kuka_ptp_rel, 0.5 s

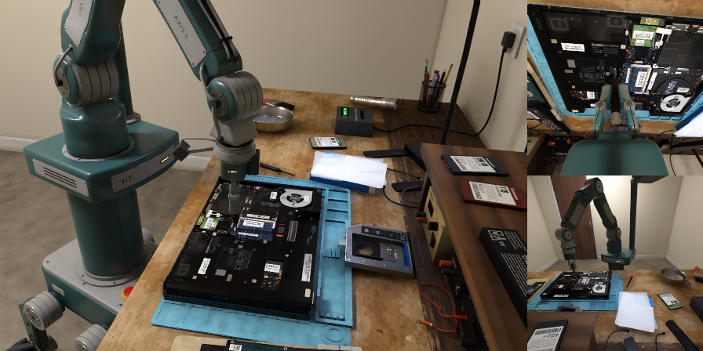R joints 9 26 112 0 42 -38, 476 -73 116, -1 0 -100, -49 87 0, 9. Camera 847 -595 540, -45 75 -49, 85 53 3

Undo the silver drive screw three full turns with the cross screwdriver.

PTP_REL {A1 0.40, A2 0.35, A3 -0.61, A4 0.23, A5 0.11, A6 -60.08}
GRIP(0.1)
